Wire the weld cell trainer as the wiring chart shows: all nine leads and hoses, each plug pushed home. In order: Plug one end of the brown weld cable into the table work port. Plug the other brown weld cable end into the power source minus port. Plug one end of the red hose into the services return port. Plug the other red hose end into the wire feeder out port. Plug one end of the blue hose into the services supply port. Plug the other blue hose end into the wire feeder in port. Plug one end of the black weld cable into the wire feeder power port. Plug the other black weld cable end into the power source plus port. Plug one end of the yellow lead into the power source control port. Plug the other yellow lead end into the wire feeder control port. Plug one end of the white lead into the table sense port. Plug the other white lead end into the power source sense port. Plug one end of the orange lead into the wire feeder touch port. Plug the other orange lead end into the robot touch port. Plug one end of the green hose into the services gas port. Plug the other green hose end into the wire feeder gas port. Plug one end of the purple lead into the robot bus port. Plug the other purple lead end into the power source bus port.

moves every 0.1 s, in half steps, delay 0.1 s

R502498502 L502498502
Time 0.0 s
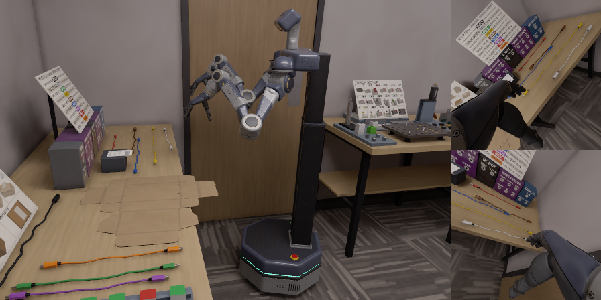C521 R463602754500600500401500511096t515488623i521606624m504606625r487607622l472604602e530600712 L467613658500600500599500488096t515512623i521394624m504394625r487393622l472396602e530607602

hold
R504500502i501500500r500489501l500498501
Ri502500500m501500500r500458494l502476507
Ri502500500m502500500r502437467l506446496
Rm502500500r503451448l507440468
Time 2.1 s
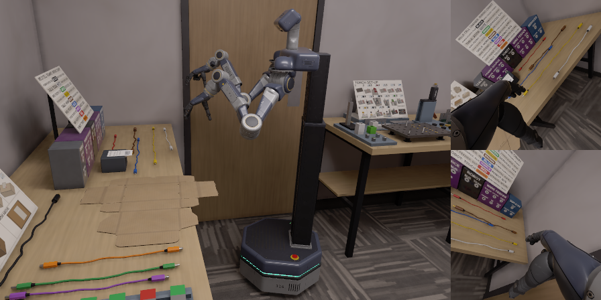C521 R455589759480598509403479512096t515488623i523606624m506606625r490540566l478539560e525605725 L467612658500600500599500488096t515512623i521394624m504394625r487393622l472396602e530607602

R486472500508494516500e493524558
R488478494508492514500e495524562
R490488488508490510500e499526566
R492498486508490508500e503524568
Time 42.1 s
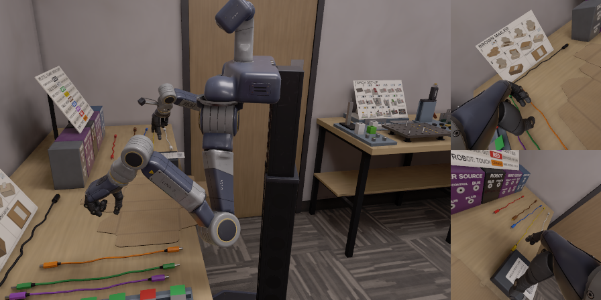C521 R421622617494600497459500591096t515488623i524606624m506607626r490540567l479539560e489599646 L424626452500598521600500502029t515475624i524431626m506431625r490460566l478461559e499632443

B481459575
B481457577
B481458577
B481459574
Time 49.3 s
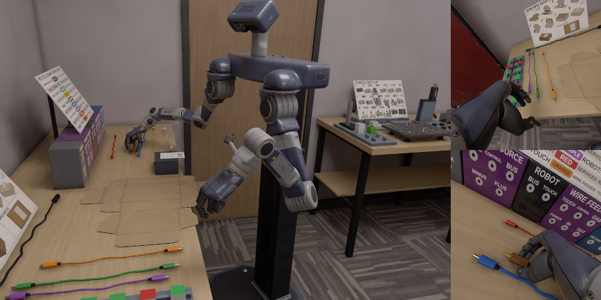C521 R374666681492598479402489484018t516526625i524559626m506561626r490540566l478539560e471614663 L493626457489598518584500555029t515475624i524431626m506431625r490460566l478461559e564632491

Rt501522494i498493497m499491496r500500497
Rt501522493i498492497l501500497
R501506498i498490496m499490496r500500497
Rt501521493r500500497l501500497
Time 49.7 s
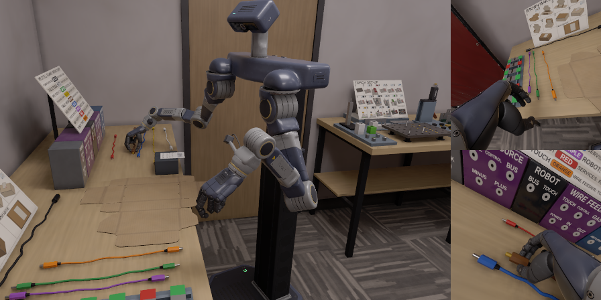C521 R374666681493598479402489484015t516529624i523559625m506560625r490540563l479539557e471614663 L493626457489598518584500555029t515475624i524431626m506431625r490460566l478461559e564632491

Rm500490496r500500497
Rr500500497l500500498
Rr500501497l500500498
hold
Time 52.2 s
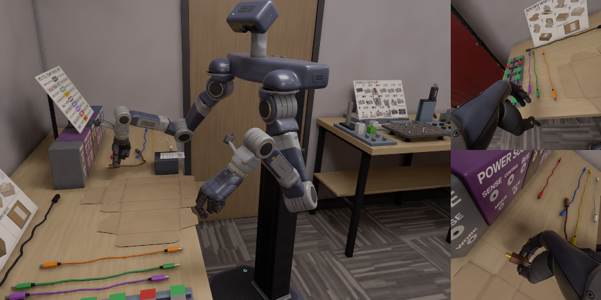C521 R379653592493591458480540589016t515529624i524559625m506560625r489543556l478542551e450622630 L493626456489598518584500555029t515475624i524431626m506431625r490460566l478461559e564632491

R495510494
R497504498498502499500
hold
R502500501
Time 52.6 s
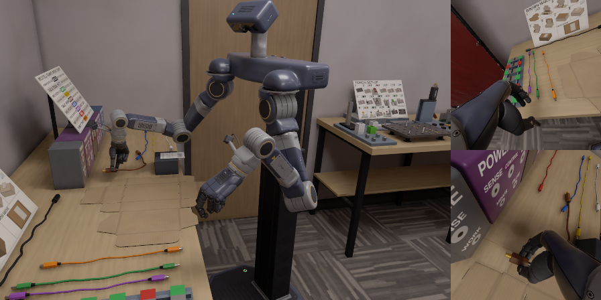C521 R377655589492590456486542589016t515529624i524559625m506560625r489543556l478542551e448622628 L493626457489598518584500555029t515475624i524431626m506431625r490460566l478461559e564632491

hold
hold
Rt503518495i498492497m500492497
Rt503516495i499493497m500493497
Rt502515496
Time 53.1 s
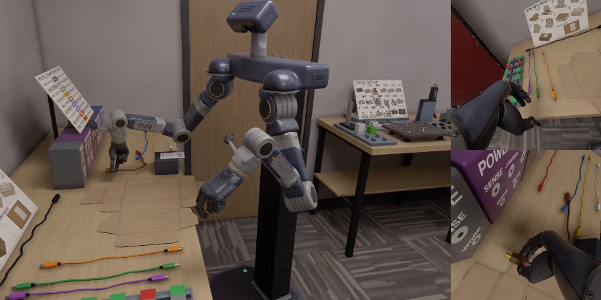C521 R377656589492589456486543589015t515529624i524559625m506560625r489543556l478542551e448622628 L493626457489598518584500555029t515475624i524431626m506431625r490460566l478461559e564632491

Rt502516495i499492497
Rt502518494i498491497m500491496
Rt502515496i498492498m500492497
hold
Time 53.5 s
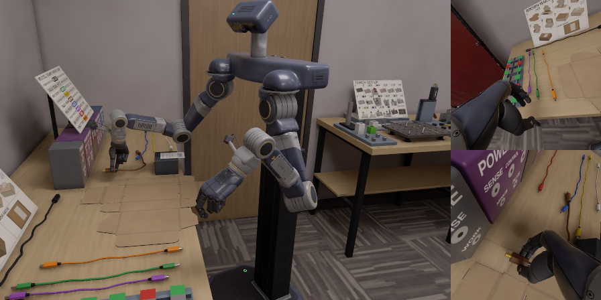C521 R377656589492589456486543589015t516529624i524559625m506560625r489543556l478542551e448622628 L493626457489598518584500555029t515475624i524431626m506431625r490460566l478461559e564632491

R500500503
hold
hold
hold
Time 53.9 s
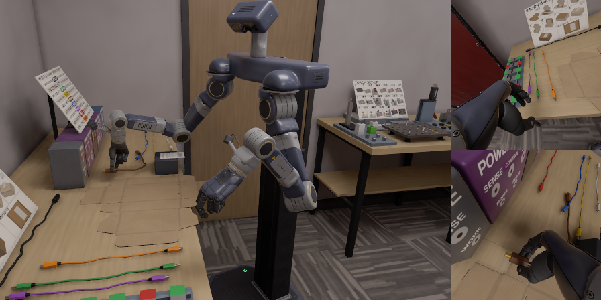C521 R377656590492589456486543589016t516529624i523559626m507560626r489543556l478542551e448622628 L493626457489598518584500555029t515475624i524431626m506431625r490460566l478461559e564632491

R487498498500502500500
R470500493
R455500490501504498500t503516496
R448502490t503517495
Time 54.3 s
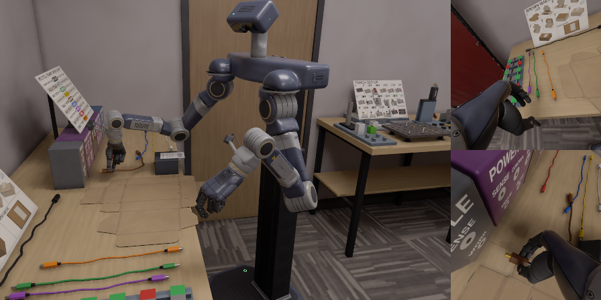C521 R373656589492590456487543590016t516529624i523558626m507560626r489543556l478542551e446620627 L493626457489598518584500555029t515475624i524431626m506431625r490460566l478461559e564632491

R453500491500502497500
R465500494t503519494i498491496m499491496
R482498497500502500500t503520494i498490496m499490496
Rt503518494i499491496m499491496
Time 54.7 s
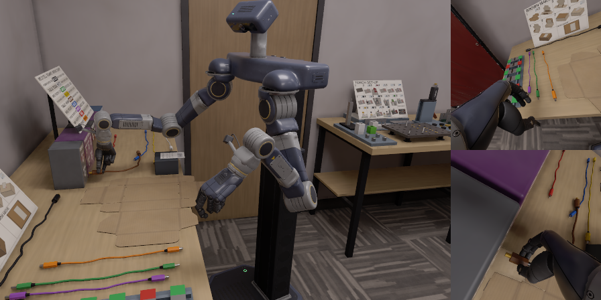C521 R363657587493590457490543590015t516529624i523559625m506560626r489543556l478542551e438613621 L493626457489598518584500555029t515475624i524431626m506431625r490460566l478461559e564632491

Rt503516495i499492497m499492496
hold
R500498500t503519494i498491497m500491496
R493500500500496500500t503522493i498490496
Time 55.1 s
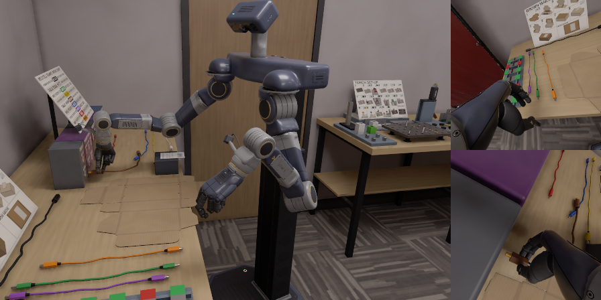C521 R363657587492590457490542590015t516529624i523559625m506559625r489543556l478542551e438612621 L493626457489598518584500555029t515475624i524431626m506431625r490460566l478461559e564632491

R487500498500494500500
R487498498500496500500t502518495i499491497m499492497
R490496497t502515496i499493498m499493498
R493498500
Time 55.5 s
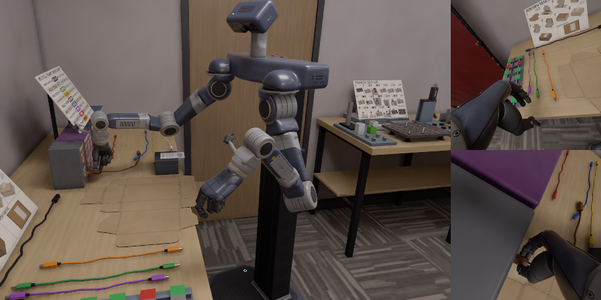C521 R360657586494590457487542590015t516529624i524559625m506560625r489543556l478542551e436611620 L493626457489598518584500555029t515475624i524431626m506431625r490460566l478461559e564632491

R496500499m500493497
R497498500t502516495i499492497m500492496
Rt503518495i499491497m499491496
R500498500t504520493i498490496m499490495
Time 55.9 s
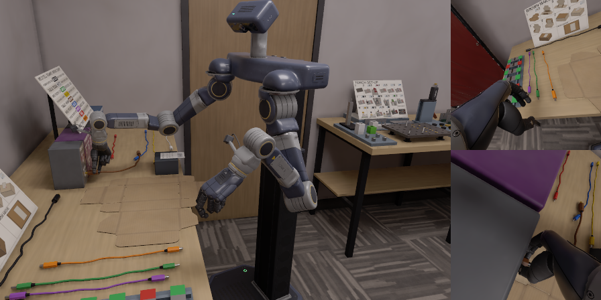C521 R359657586494590457487542590015t515529624i524559625m507560626r489543556l478542551e435610619 L493626457489598518584500555029t515475624i524431626m506431625r490460566l478461559e564632491

Rt504521493m499489495
Rt504525491i498488495m499488494
R496498499t505532487i498485494m499485492
R491498499i497484494
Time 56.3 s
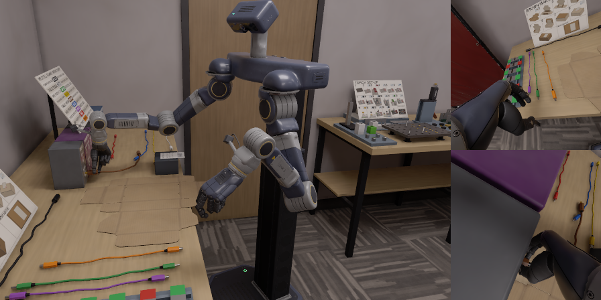C521 R359657586494590457487542590015t515529624i524558625m506560625r489543556l478542551e435609619 L493626457489598518584500555029t515475624i524431626m506431625r490460566l478461559e564632491

R490496497t506533486m500484492
R491494496
R491498496i498484493
R487502493
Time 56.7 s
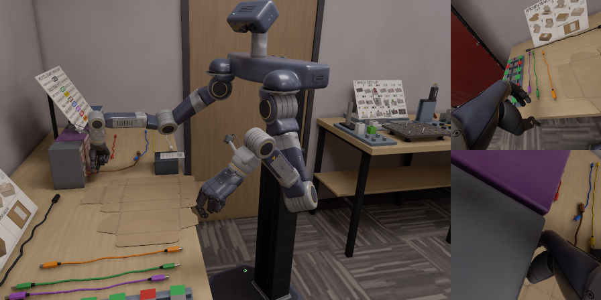C521 R357656586494590457488542590014t515530624i523558625m508560625r489543556l478542551e434608618 L493626457489598518584500555029t515475624i524431626m506431625r490460566l478461559e564632491

R485500494
R482494494
R481494496
R481494496t510532486
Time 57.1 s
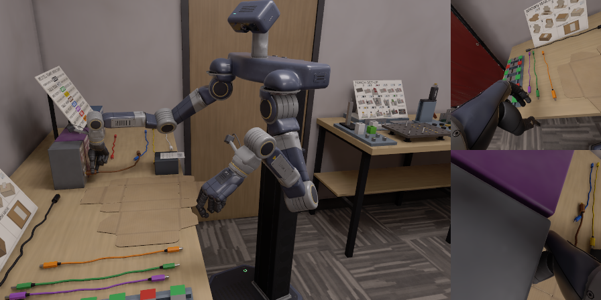C521 R356657586495590457488542590014t512530624i523558625m508560625r489543556l478542551e433606616 L493626457489598518584500555029t515475624i524431626m506431625r490460566l478461559e564632491

R482494494t507532487
R484494491
R485496490
hold
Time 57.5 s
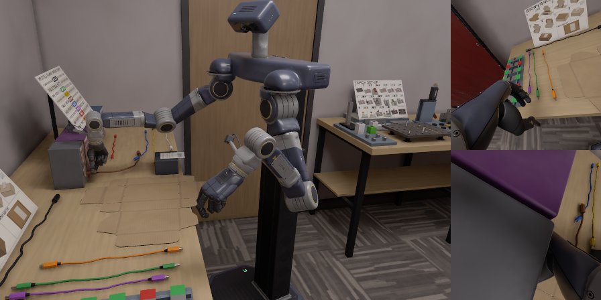C521 R356657586495590457488542590013t509530624i523558625m508560625r489543556l478542551e432605616 L493626457489598518584500555029t515475624i524431626m506431625r490460566l478461559e564632491

R495496494
R501496498e503502512
R501496498
hold
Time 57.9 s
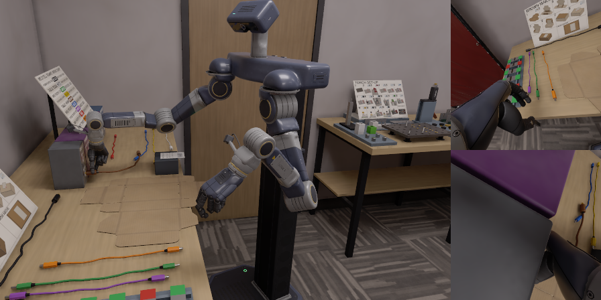C521 R356657586494590457488542590013t509530624i524558625m508560625r489543556l478542551e433606617 L493626457489598518584500555029t515475624i524431626m506431625r490460566l478461559e564632491

hold
hold
R501496498t506524492i498489496m498488495
R506498499t502509498i499496499m499496499
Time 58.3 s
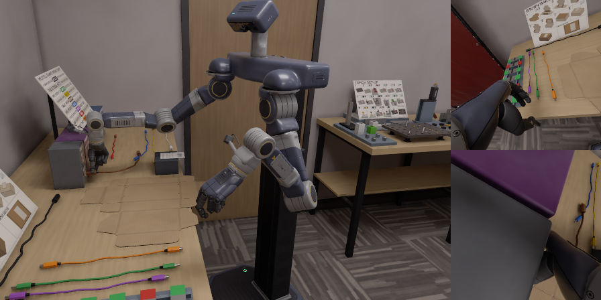C521 R356657586494590457488542590014t510530624i524558625m508560625r489543556l478542551e433606617 L493626457489598518584500555029t515475624i524431626m506431625r490460566l478461559e564632491

R511498498500502500500t500499500i500501500m500501500
R518500498500506500500t499498500i500502500m500502500
R523500499500506500500t499497499i500502499m500503499
R520500500500506500500t499496499i500503499m500503499
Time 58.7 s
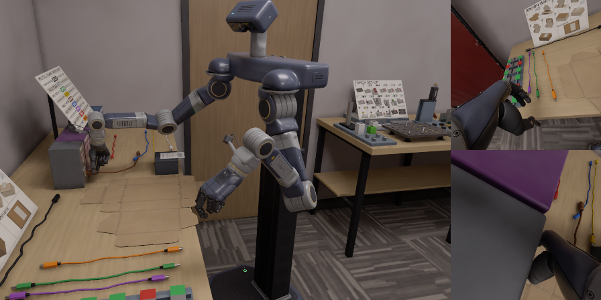C521 R358657585493590457490542590019t510528624i524561626m509563626r489543556l478542551e434608618 L493626457489598518584500555029t515475624i524431626m506431625r490460566l478461559e564632492

R513500499t502498500i500505499m499504499r500500503l501498504
Rt504500501i499505500m498503500r500499504l500499503
Rt504501501r500498507l501498505
Rt504504501i500498501m499496501r501498507l501499506
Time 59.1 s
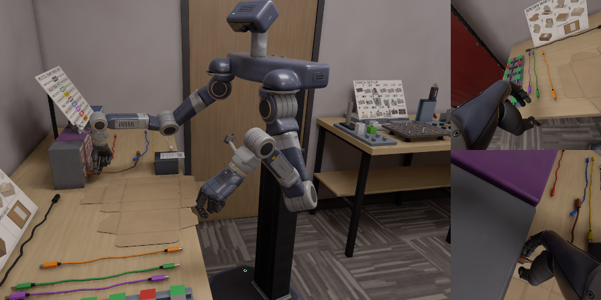C521 R360657585492590457492542590026t512526624i524567625m507567625r490542559l478540554e435609619 L493626457489598518584500555029t515475624i524431626m506431625r490460566l478461559e564632492

Rt502505500m499495500
Rt501505500i500496500m500495500r500500503
Rt500505500i500494500m500494500
Rt500504500i500494500m500495500
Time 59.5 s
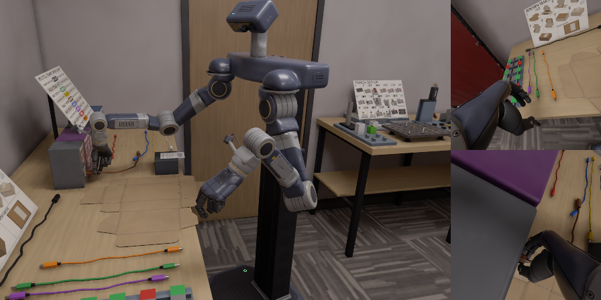C521 R360657585492590457492542590017t515531624i524564626m506562625r490540566l479539559e435609619 L493626457489598518584500555029t515475624i524431626m506431625r490460566l478461559e564632492

R502498501t500499500i500499500m500494500
Rt501506498i499496498m500497498
Rt502515495i498492497m499495496r500500497l500500498
Rt502524492i498487496m499489495
Rt503524492i498486496m499488495r500500497l501500497
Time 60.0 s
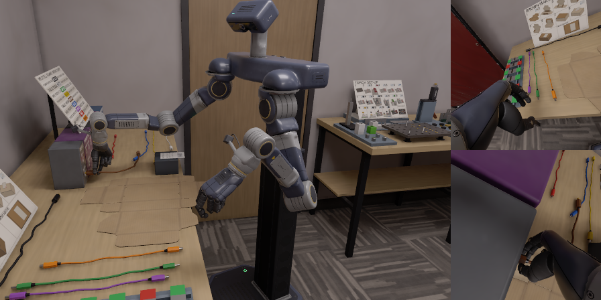C521 R360657585492590457492542590013t515532624i524562626m506559625r490540565l479539559e435609619 L493626457489598518584500555029t515475624i524431626m506431625r490460566l478461559e564632492

Rr500500497
Rl501501498
R502498501t503524491r500500497l500500498
R496496499l500500498
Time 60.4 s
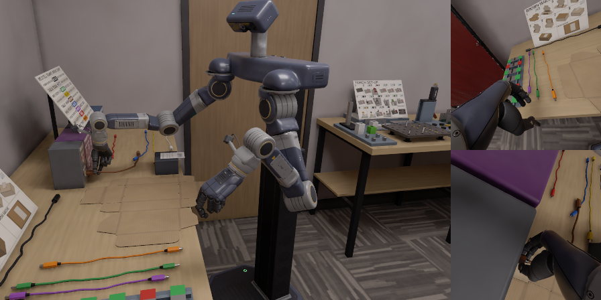C521 R360657585492590457492542590012t515533624i524561626m506558625r490540562l479540556e435609619 L493626457489598518584500555029t515475624i524431626m506431625r490460566l478461559e564632492

R488494499r500501497l500500498
R483494496
R480494493r500501497l500501498
R480492493
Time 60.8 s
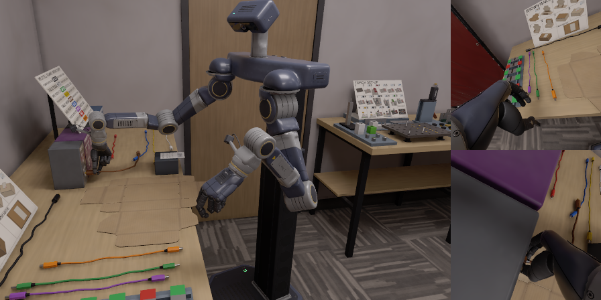C521 R359657585493590457493542590011t512533624i524561626m506558626r490541558l479540553e434608618 L493626457489598518584500555029t515475624i524431626m506431625r490460566l478461559e564632492

R480490493
R480494493r500501499l500501499
R479498495
R482498494
